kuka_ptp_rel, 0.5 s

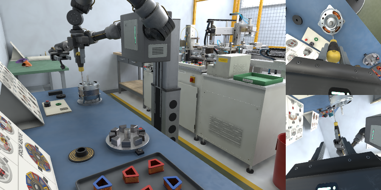R joints 72 53 -88 97 -13 55 64, 504 -152 240, -17 98 -6, -98 -17 0, 55. L joints 134 4 -127 114 -44 29 -132, 443 70 249, -1 1 -100, -52 85 1, 32. Torso joints 794. Base. Camera 596 1175 390, -40 -87 -30, -91 42 -1

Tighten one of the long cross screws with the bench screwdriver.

R: PTP_REL {A1 -0.01, A2 0.02, A3 -0.01, A4 0.08, A5 0.01, A6 -0.07, A7 -0.02}
L: PTP_REL {A1 0.89, A2 -0.82, A3 -1.36, A4 0.12, A5 1.73, A6 0.09, A7 -21.11}
L: GRIP(0.2)
